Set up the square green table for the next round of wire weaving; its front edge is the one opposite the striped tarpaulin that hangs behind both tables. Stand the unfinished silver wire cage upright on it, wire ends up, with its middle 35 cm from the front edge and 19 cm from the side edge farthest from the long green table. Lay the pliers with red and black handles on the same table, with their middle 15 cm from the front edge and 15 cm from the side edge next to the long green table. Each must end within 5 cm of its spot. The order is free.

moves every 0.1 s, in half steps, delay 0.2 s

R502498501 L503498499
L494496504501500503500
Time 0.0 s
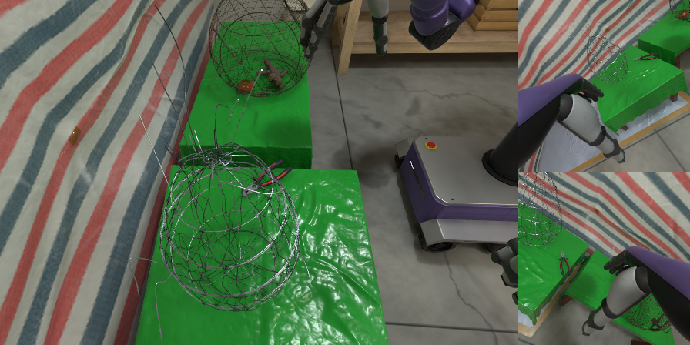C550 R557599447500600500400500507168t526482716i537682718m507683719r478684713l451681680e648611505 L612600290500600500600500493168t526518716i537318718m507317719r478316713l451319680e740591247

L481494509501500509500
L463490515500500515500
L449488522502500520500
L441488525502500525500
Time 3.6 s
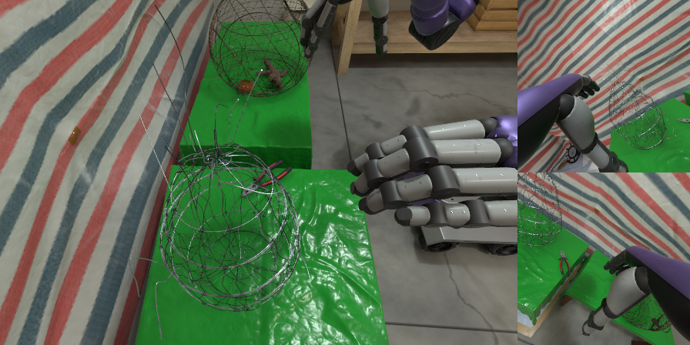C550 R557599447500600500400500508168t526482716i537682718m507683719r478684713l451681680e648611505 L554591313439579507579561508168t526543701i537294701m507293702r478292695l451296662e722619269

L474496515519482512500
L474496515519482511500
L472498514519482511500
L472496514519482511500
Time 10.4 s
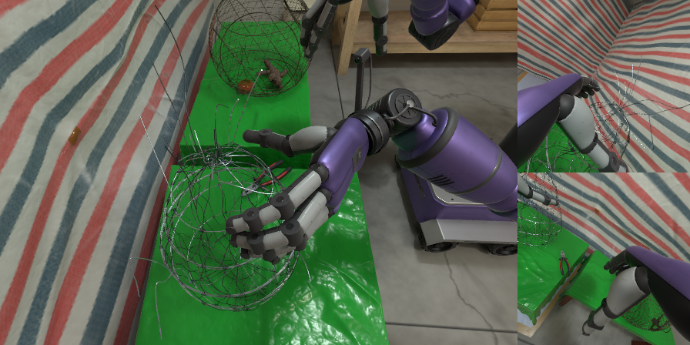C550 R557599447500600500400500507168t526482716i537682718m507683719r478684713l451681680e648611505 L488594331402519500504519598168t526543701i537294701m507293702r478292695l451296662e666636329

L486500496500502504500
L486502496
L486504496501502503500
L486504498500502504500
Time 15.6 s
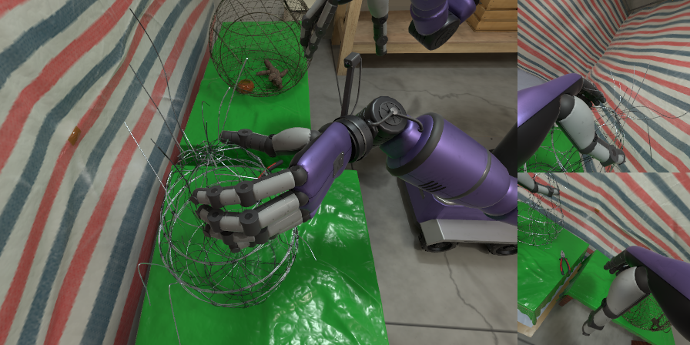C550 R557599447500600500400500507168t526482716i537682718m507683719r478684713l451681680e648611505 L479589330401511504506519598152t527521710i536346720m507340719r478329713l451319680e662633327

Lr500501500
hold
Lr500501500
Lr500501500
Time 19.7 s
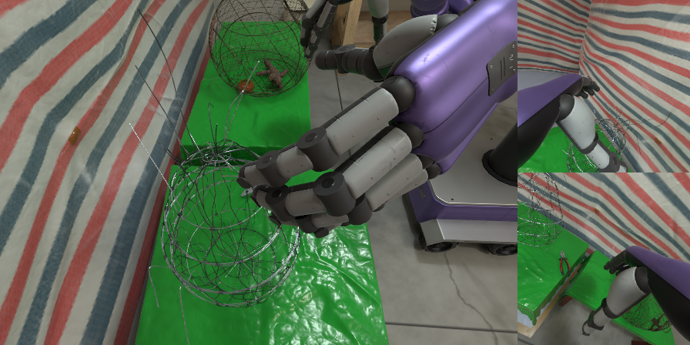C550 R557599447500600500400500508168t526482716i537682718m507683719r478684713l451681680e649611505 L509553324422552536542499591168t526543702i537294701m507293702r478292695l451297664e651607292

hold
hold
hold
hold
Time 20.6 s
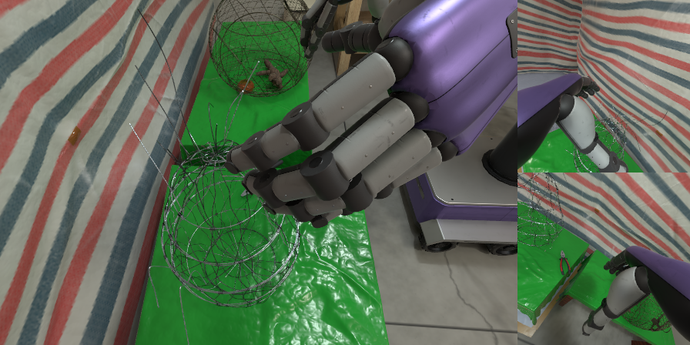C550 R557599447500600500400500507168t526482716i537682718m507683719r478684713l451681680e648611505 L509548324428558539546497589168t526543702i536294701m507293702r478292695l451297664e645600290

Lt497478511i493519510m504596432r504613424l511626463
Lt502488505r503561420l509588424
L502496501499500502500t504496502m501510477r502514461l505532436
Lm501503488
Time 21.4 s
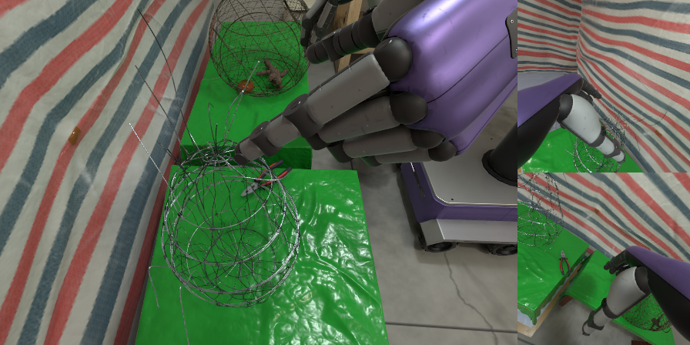C550 R557599447500600500400500507168t526482716i537682718m507683719r478684713l451681680e648611505 L509547324428558539546497589121t527518716i526318717m511423632r482430622l463433610e645600290

Ll500500497
hold
Ll500499498
hold
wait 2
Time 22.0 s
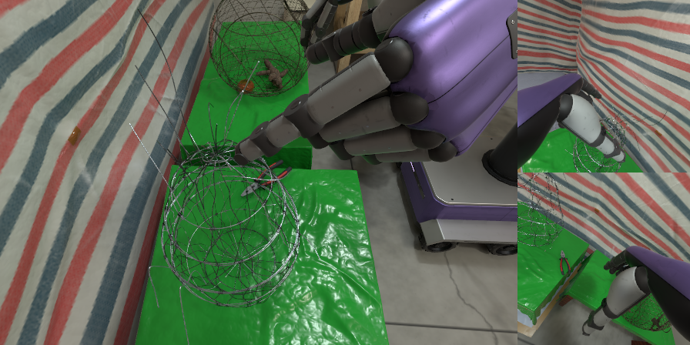C550 R557599447500600500400500507168t526482716i537682718m507683719r478684713l451681680e648611505 L509547324428557539546497589121t527518716i526318717m511424631r483430616l463432605e645600290

hold
hold
hold
hold
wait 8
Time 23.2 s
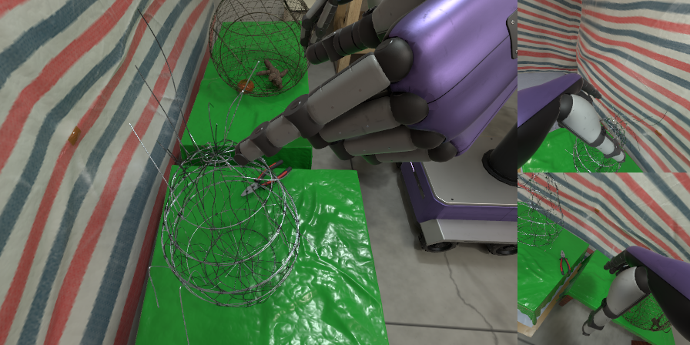C550 R557599447500600500400500507168t526482716i537682718m507683719r478684713l451681680e648611505 L509547324428557539546497589121t527518716i526318717m511424631r483430616l463432605e645600290

hold
hold
hold
hold
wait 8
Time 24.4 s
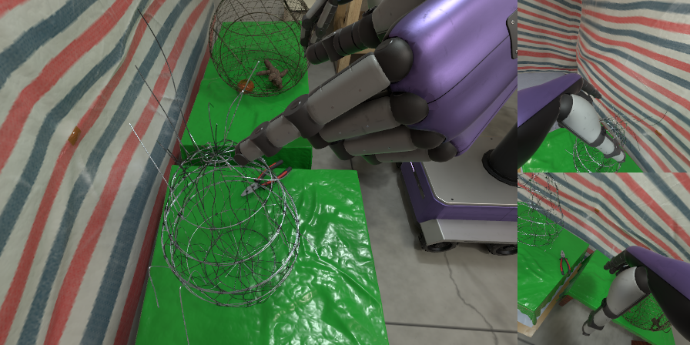C550 R557599447500600500400500507168t526482716i537682718m507683719r478684713l451681680e648611505 L509547324428557539546497589121t527518716i526318717m511424631r483430616l463432605e645600290

hold
hold
hold
hold
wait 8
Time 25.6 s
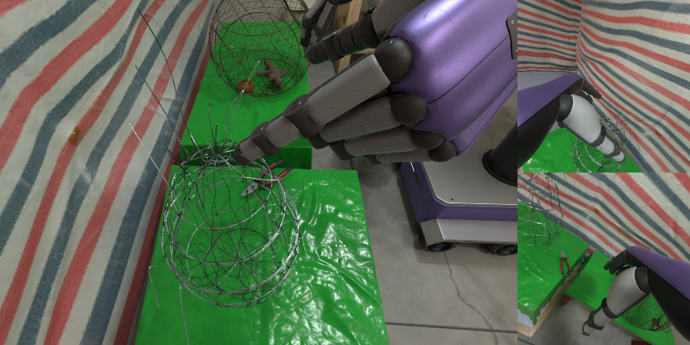C550 R557599447500600500400500507168t526482716i537682718m507683719r478684713l451681680e648611505 L509547324428557539546497589121t527518716i526318717m511424631r483430616l463432605e645600290

hold
hold
hold
hold
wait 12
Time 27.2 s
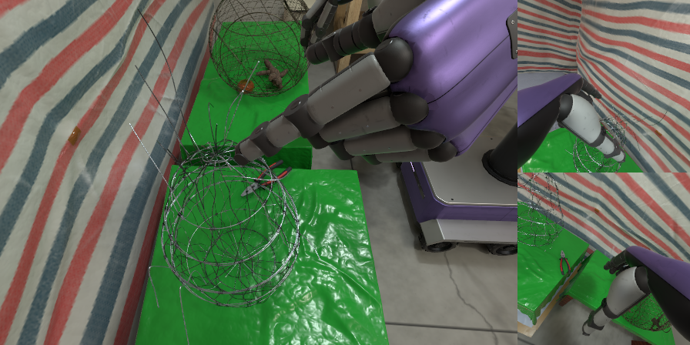C550 R557599447500600500400500507168t526482716i537682718m507683719r478684713l451681680e648611505 L509547324428557539546497589121t527518716i526318717m511424631r483430616l463432605e645600290

hold
hold
hold
hold
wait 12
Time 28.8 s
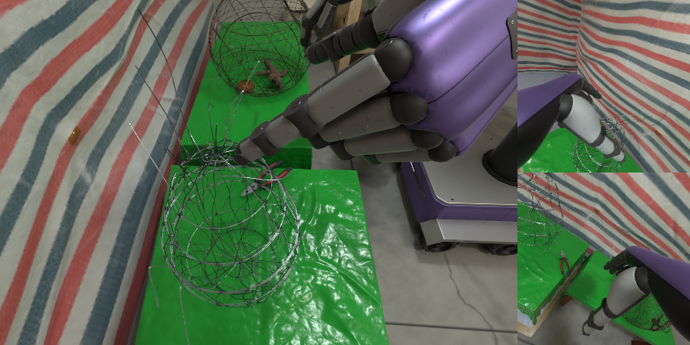C550 R557599447500600500400500507168t526482716i537682718m507683719r478684713l451681680e648611505 L509547324428557539546497589121t527518716i526318717m511424631r483430616l463432605e645600290

hold
hold
hold
hold
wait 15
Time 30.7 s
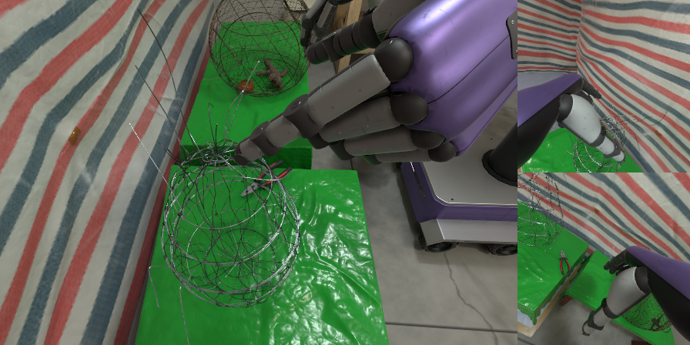C550 R557599447500600500400500507168t526482716i537682718m507683719r478684713l451681680e648611505 L509547324428557539546497589121t527518716i526318717m511424631r483430616l463432605e645600290

hold
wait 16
Lt499492501i500510502
Lt499484501i500518502
L502498501t499484501i500516501
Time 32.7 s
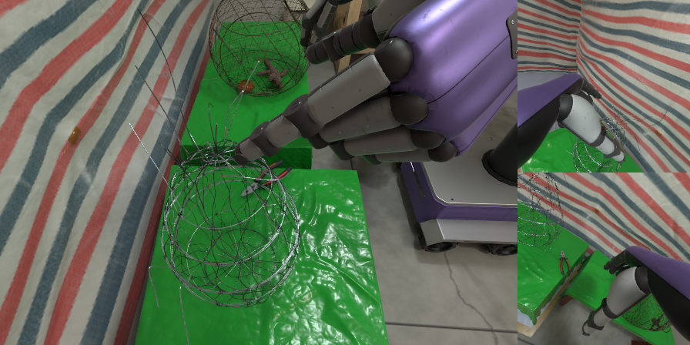C550 R557599447500600500400500507168t526482716i537682718m507683719r478684713l451681680e648611505 L509547324428557539546497589121t527518716i526318717m511424631r483430616l463432605e645600290

Lt500488500i500512500
Lt500487500i500512500
Lt500487500i500513500
Lt500487500i500512500
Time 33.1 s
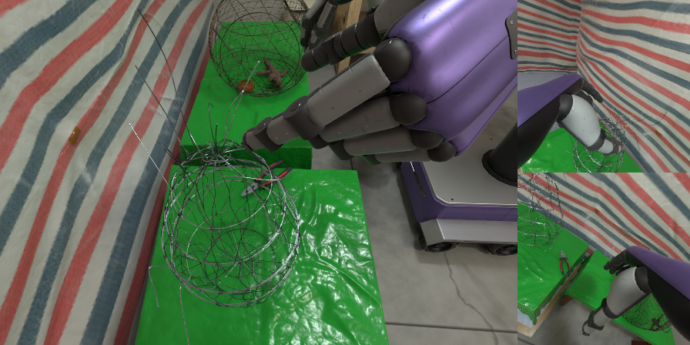C550 R557599447500600500400500507168t526482716i537682718m507683719r478684713l451681680e648611505 L509547324428557539546497589091t526499718i526339719m511424631r483430616l463432605e645600290

Lt500489500i500512500
Lt500489500i500512500
Lt500490500i500512500
Lt500490500i500505500
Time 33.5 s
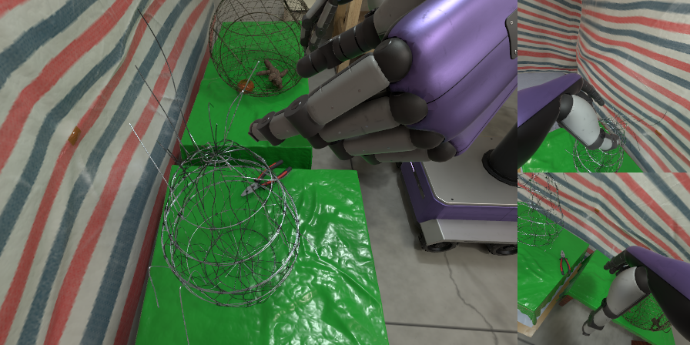C550 R557599447500600500400500507168t526482716i537682718m507683719r478684713l451681680e648611505 L509547324428557539546497589067t526483718i526356719m511424631r483430616l463432605e645600290

Lt500501500i500501500
Lt500498500i500505500m500500498r500500499l501500499
Li500503500m500500499r500500501l501500500
Lt500495500i500502500r500500501
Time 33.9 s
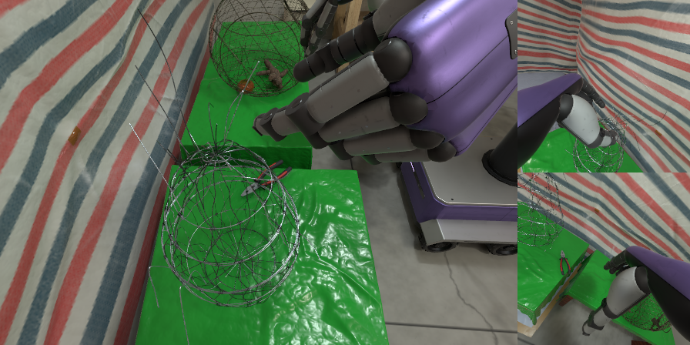C550 R557599447500600500400500507168t526482716i537682718m507683719r478684713l451681680e648611505 L509547324428557539546497589056t526476718i526363719m511424630r483430616l463432605e645600290

Lt500499500i500501500m500500501r500500501
Lt500494499i500507499m500500498r500500497l500500498
Lt500498500i500499500m500500501r500500499l500500499
L500498500t500498500i500498500
Ll500500501
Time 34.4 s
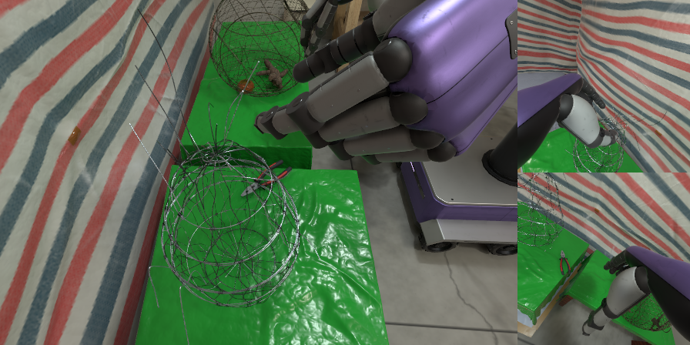C550 R557599447500600500400500507168t526482716i537682718m507683719r478684713l451681680e648611505 L509547324428557539546497589049t526472717i526368719m511424629r483430615l463432604e645600290

L500500500r500500501
L501500503
L501500503l501500500
L499500502
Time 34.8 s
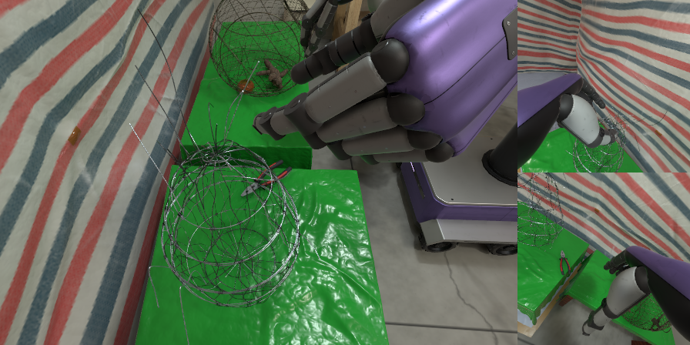C550 R557599447500600500400500507168t526482716i537682718m507683719r478684713l451681680e648611505 L508548324428558539546497589048t526470718i526366719m511424630r483430615l462432604e645600290

L497500501
L499500502
L499500502
L499502502
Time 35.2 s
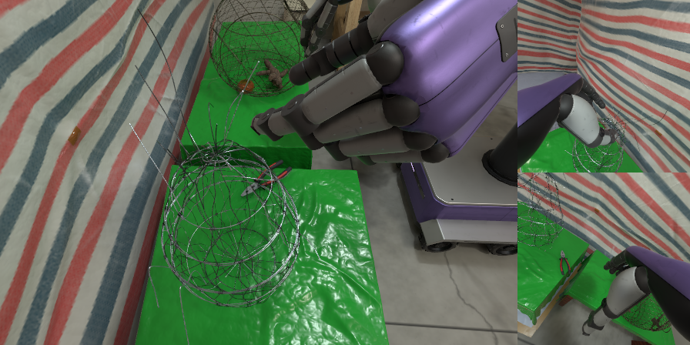C550 R557599447500600500400500507168t526482716i537682718m507683719r478684713l451681680e648611505 L508548324428558539546497589049t526470717i526366719m511424630r483430615l463432604e645600291

L498502504
L498502504
L497502503
L497502501498498499500
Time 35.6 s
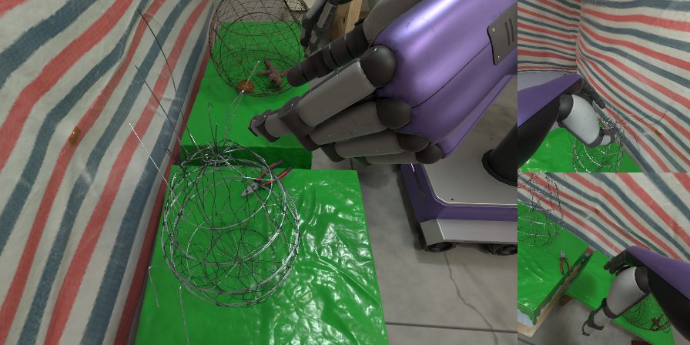C550 R557599447500600500400500507168t526482716i537682718m507683719r478684713l451681680e648611505 L507549325428558539546497589049t526470717i526366719m511424630r483430615l463432604e645601291

L497502503
L496502505
L496502505
L497502503
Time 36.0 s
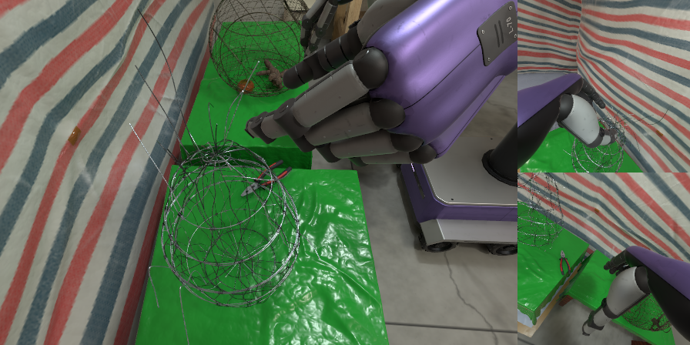C550 R557599447500600500400500508168t526482716i537682718m507683719r478684713l451681680e648611505 L506550325428558538545498589049t526470717i526366719m511424630r483430615l463432604e644601292

L497502503
L495504502
L495504502
L496504505
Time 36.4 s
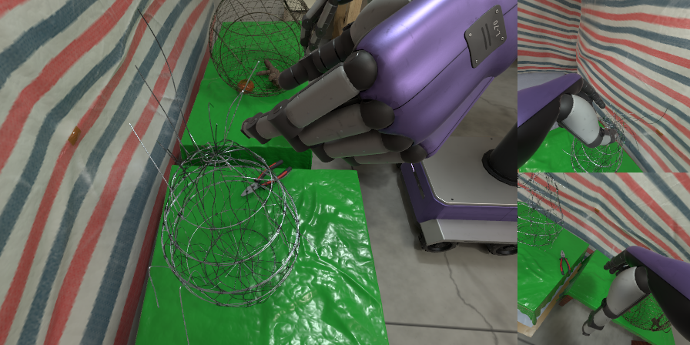C550 R557599447500600500400500508168t526482716i537682718m507683719r478684713l451681680e648611505 L504551326428558538546498589049t526470717i526366719m511424630r483430615l463432604e644601293

L496502505e495500507
L496504505
L494504504
L493506506
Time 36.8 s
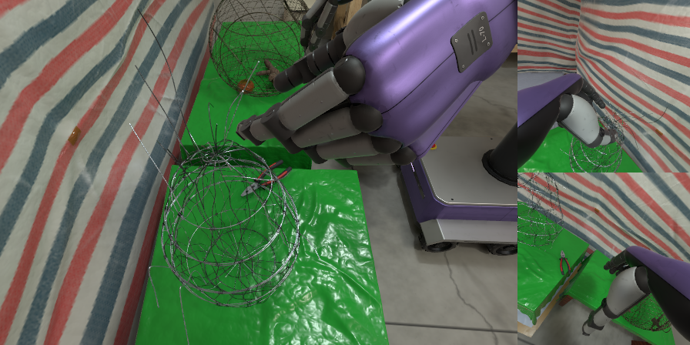C550 R557599447500600500400500508168t526482716i537682718m507683719r478684713l451681680e648611505 L503553327428558538546498589049t526470717i526366719m511424630r483430615l463432604e644601294

L493504506
L493504506
L493504506
L493506506498500499500
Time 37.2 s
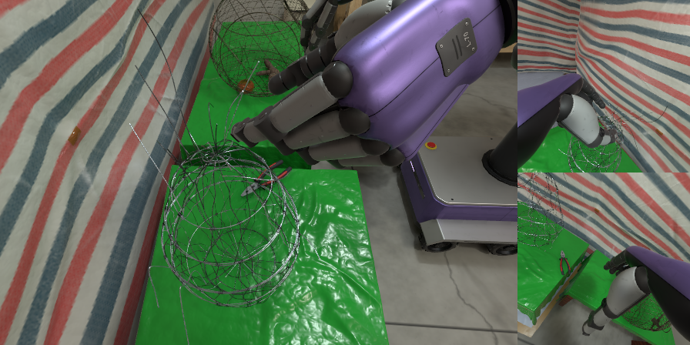C550 R557599447500600500400500508168t526482716i537682718m507683719r478684713l451681680e648611505 L501554328428558538546498589049t526470717i526366719m511424630r483430615l463432604e643601294

L493506506
L493506506
L493506506
L493508506499498502500
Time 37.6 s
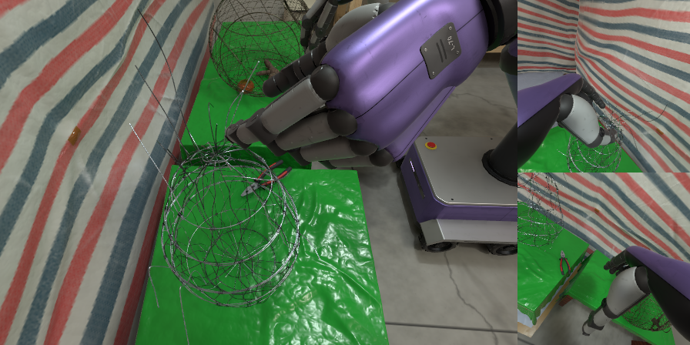C550 R557599447500600500400500508168t526482716i537682718m507683719r478684713l451681680e648611505 L499556329429559538546498589049t526470717i526366719m511424630r483430615l463432604e643602296

L493506506
L497504503
L500498500
hold
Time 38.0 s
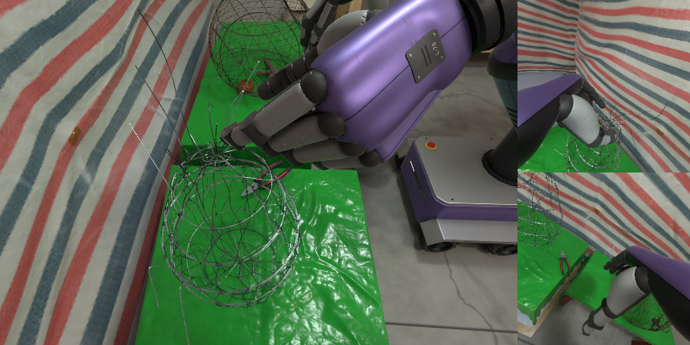C550 R557599447500600500400500508168t526482716i537682718m507683719r478684713l451681680e648611505 L497558331428559537545499589049t526470717i526366719m511424630r483430615l463432604e642602297

hold
L499500502
L494504504
L491506507
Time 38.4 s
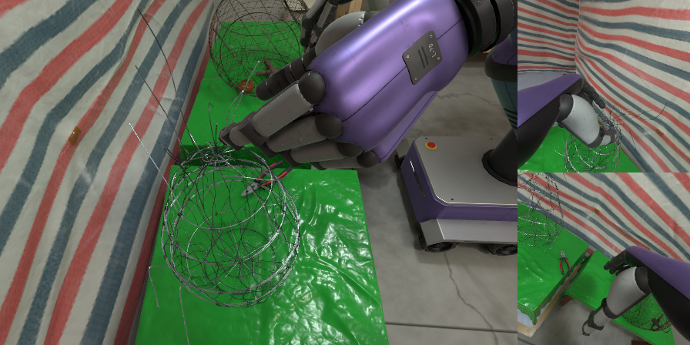C550 R557599447500600500400500507168t526482716i537682718m507683719r478684713l451681680e648611505 L496558331428559537545499589049t526470717i526366719m511424630r483430615l463432604e642603297

L489508506
L489508506
L488510508
L487510510
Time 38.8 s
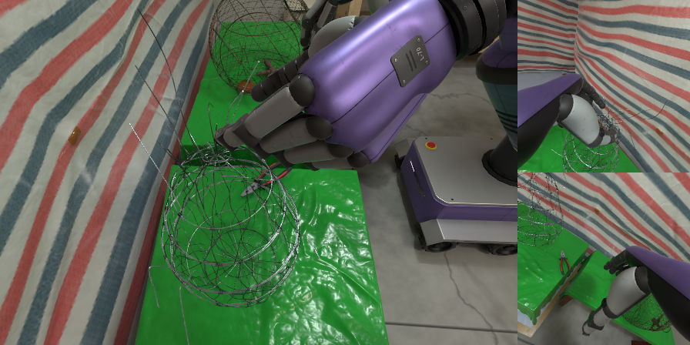C550 R557599447500600500400500508168t526482716i537682718m507683719r478684713l451681680e648611505 L494560332428559537545499589049t526470717i526366719m511424630r483430615l463432604e642603299

L488510508e491500511
L489510506
L491510507
L493506506
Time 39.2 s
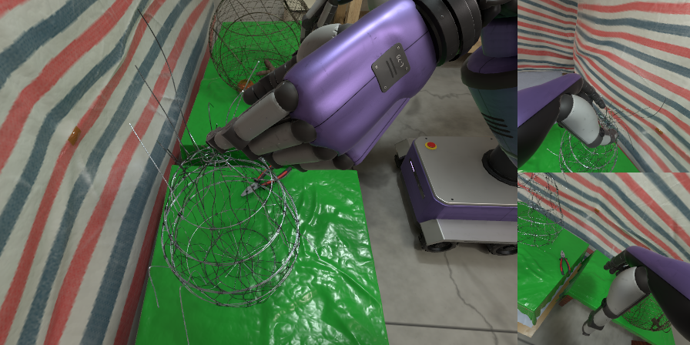C550 R557599447500600500400500508168t526482716i537682718m507683719r478684713l451681680e648611505 L491563334428559537545499589049t526470717i526366719m511424630r483430615l463432604e641603300

L494502504
L497500501
hold
hold
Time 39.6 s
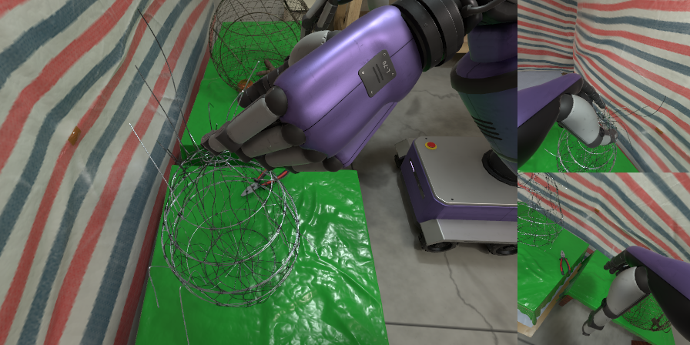C550 R557599447500600500400500507168t526482716i537682718m507683719r478684713l451681680e648611505 L488565335428559537545499589049t526470717i526366719m511424630r483430615l463432604e640604301

hold
L500498500t500491500i500508500
L498498499t500487500i500512500
Lt500488500i500512500
Lt500490500i500512500
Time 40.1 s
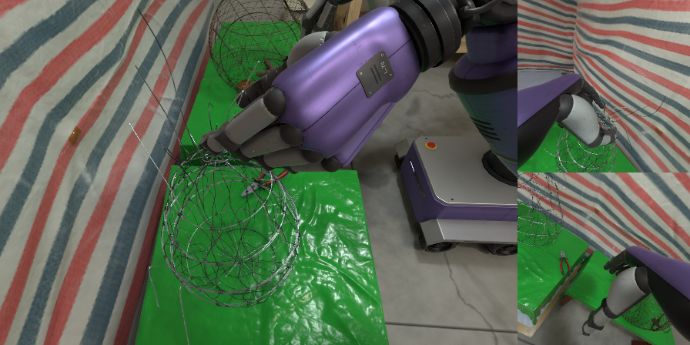C550 R557599447500600500400500507168t526482716i537682718m507683719r478684713l451681680e648611505 L488565335428559537545499589046t526469718i526368719m511424630r483430615l463432604e640604302

Lt500499499i500503499m500500499
Lt501492498i501511497m500500495r500499496l500499496
Lt501485496i502516495m500501494r500500495l501499495
L502496501t501482496i502518496m500501494r500500495
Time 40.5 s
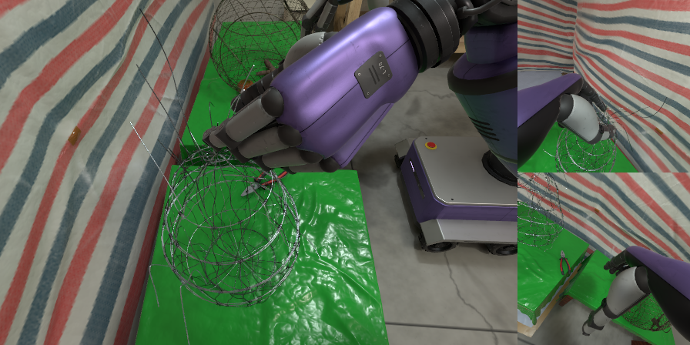C550 R557599447500600500400500507168t526482716i537682718m507683719r478684713l451681680e648611505 L488565335428559537545499589029t526457718i527379720m511424630r483430615l463432604e640603302

Lt501483496i502516497m500500494r500500495l501499496
Lt501488498i501511498m500500494r500499495l501499496
Lt501492499i501509499m500500495r500499495l501499496
Lt500493500i500507499m500500495r499499495l500499496
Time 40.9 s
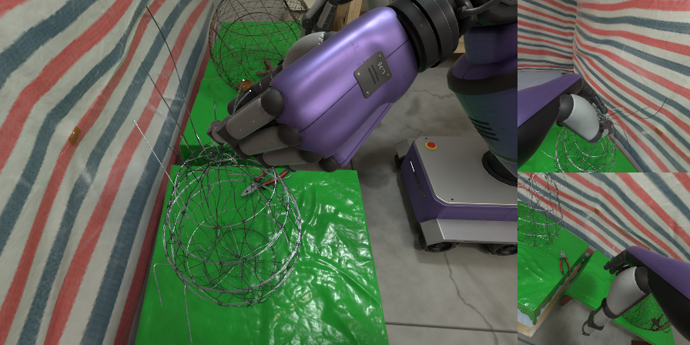C550 R557599447500600500400500507168t526482716i537682718m507683719r478684713l451681680e648611505 L487565335428559537545499589005t527441714i529395715m511425622r483430610l463430599e640603302

Lt500493499i500507499m500500495r499499495l500499496
Lt499498501i499502501m500500495r499499495l500499496
Lt498506502i499495502m500499495r500499495l500499496
Lt498510504i498491504r500498496l500499496
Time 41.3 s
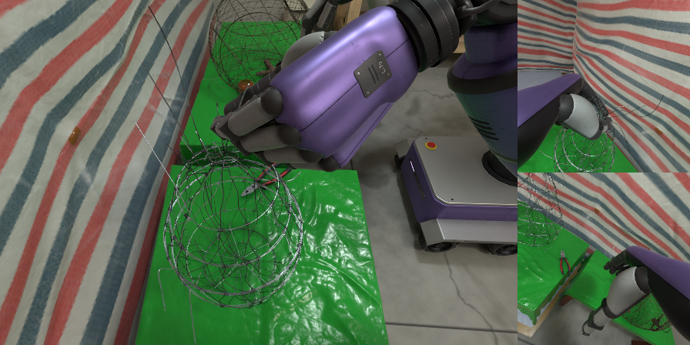C550 R557599447500600500400500507168t526482716i537682718m507683719r478684713l451681680e648611505 L487565335428559537545499589000t528433713i529403715m512425615r483429603l462428593e640603302

Lm500497500r500497499l501500500
Lm499499504r499498503l501501503
Lt500506501i499493501m499499513r499500512l501502510
Lt500507501i499491501m499501512r500503510l501503508
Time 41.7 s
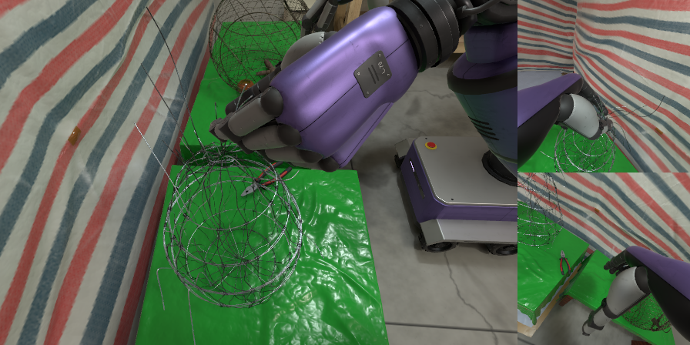C550 R557599447500600500400500507168t526482716i537682718m507683719r478684713l451681680e648611505 L487565335428559537545499589005t526441717i528396719m512423610r483427598l462427589e640603302

Li499491500r500502506l500502505
Lt500503500i499495500m500500504r500500504l500501503
Lm500500504r500500504l500500503
Li499500500m500500504l501500503
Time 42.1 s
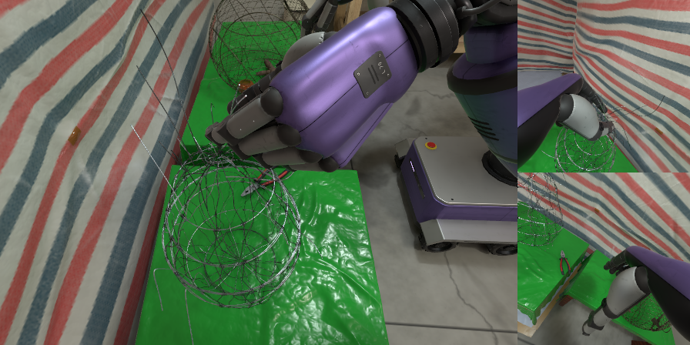C550 R557599447500600500400500507168t526482716i537682718m507683719r478684713l451681680e648611505 L487565335428559537545499589017t526448718i527386720m511423623r483429609l462431598e640603302

Lt500507500i499495499m500500504r500500503l501500503
Lt500515500i499486499m500500503r500501503
Lt500522500i499476498l501501502
Lt500516500
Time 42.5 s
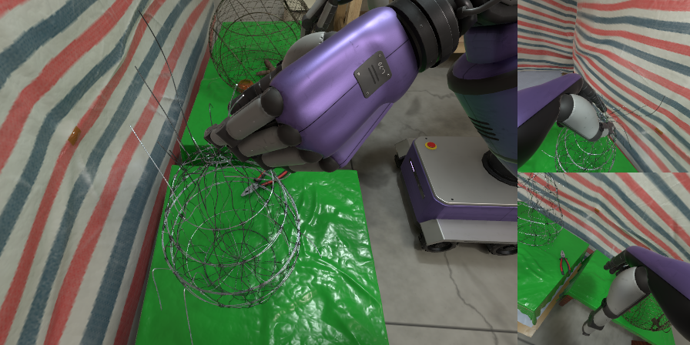C550 R557599447500600500400500507168t526482716i537682718m507683719r478684713l451681680e648611505 L487565335428559537545499589020t526450718i526382720m511424628r483429613l462431602e640603302

Li500494500
L502498501i501504501
Lm500500501
hold
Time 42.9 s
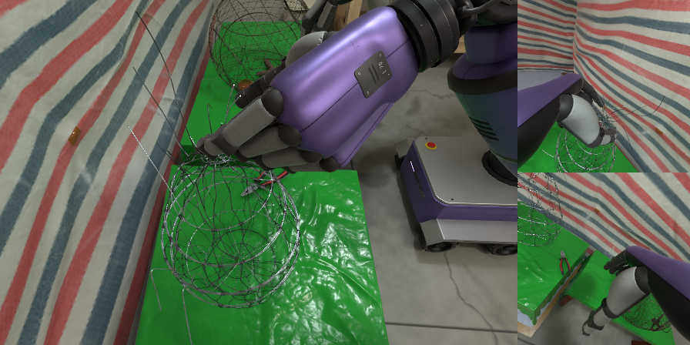C550 R557599447500600500400500507168t526482716i537682718m507683719r478684713l451681680e648611505 L488565335428559537545499589052t526470718i525359718m511424629r483430616l463432604e640603302

hold
hold
L516490494
L532482487
L550472480
